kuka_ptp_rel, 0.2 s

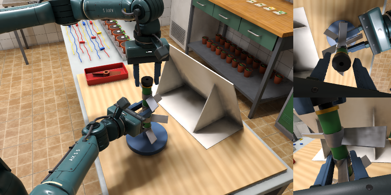R joints 69 4 -101 76 -28 -30 -73, 561 191 169, 67 72 -18, 73 -68 0, 33. L joints 90 31 -79 72 -93 101 -42, 562 193 270, 0 0 -100, -99 -12 0, 46. Torso joints 501. Camera 525 -356 656, 5 77 -63, 100 -6 0

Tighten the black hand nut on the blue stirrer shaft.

R: PTP_REL {A1 0.15, A2 0.02, A3 -0.03, A4 0.10, A5 0.21, A6 -0.04, A7 -0.07}
R: GRIP(0.3)
L: PTP_REL {A1 1.13, A2 0.01, A3 -1.68, A4 -0.50, A5 1.38, A6 -0.54, A7 22.74}
SET_torso({t1 -0.9})
